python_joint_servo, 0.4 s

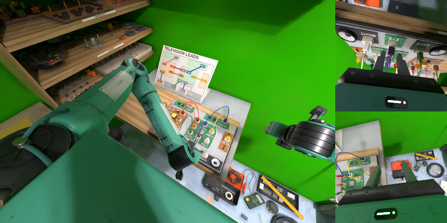R joints 96 46 -109 126 43 -73 -88, 580 -178 247, 64 -1 -77, -1 -100 0, 55. L joints 79 25 -125 133 20 -90 123, 423 93 93, 63 0 -78, 1 100 0, 30. Torso joints 758. Base. Head 32 50. Camera 121 40 704, 54 34 -77, 53 -85 0
right.servo_j([1.672, 0.806, -1.897, 2.198, 0.758, -1.274, -1.534])
right.gripper.move(0.055)
left.servo_j([1.380, 0.443, -2.183, 2.313, 0.342, -1.566, 2.146])
left.gripper.move(0.030)
torso.move(0.758)
base.move(0.000, 0.000, 0.000)
head.move(0.560, 0.869)

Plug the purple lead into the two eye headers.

right.servo_j([1.672, 0.805, -1.897, 2.199, 0.758, -1.276, -1.533])
left.servo_j([1.554, 0.585, -2.096, 2.456, 0.571, -1.506, 2.047])
left.gripper.move(0.034)
head.move(0.560, 0.867)
